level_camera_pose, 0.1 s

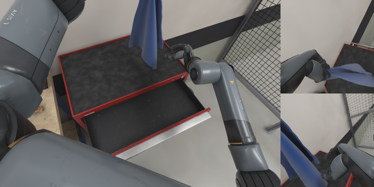R 134 459 505, -69 50 52, 62 2 79, 32, tips 17 23 124, 26 71 125, 6 71 124, -15 71 121. L 39 214 594, -30 95 -14, 14 -10 -98, 0, tips 13 -40 123, 24 -51 125, 6 -52 125, -13 -47 121. Camera 1623, 0 84 53, 100 0 0
R533615376431550552562502579032t500500500i500500500m500500500r500500500 L510554398470595486514490402000t500500500i500500500m500500500r500500500

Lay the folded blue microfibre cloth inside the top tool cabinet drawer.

R533614381429549551559503580032m500499500 Lt509464481i498522489m500511494
